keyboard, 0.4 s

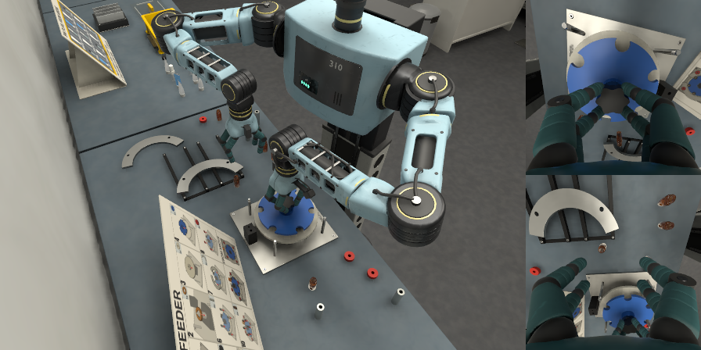R -70 750 743, -1 100 0, 91 1 41, 69, tips 18 -43 131, 19 43 131, -19 43 131, -19 -43 131. L 47 789 584, 0 100 0, -78 1 -62, 20, tips 19 17 130, 19 -19 130, -19 -18 130, -19 16 131. Base. Camera 1753, -1 76 65, 100 2 0

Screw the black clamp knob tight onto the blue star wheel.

L> f1 w1 e39 x15
